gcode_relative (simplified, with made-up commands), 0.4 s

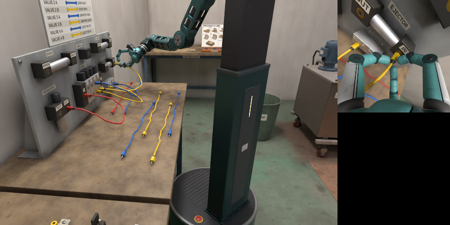R 579 238 983, 55 71 -45, 83 -52 20, 19, tips 0 -18 137, 15 9 137, -16 9 137. Base. Camera -690 864 1290, 71 -56 -42, -62 -78 -2

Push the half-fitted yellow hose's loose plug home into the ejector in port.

G91 G1 X0.0 Y0.0 Z0.0 A0.0 B0.0 C0.0 S4.4
M100 (thumb) 0.0 8.1 -4.4
M100 (index) -10.5 -6.0 -7.1
M100 (middle) 10.2 -6.1 -7.0
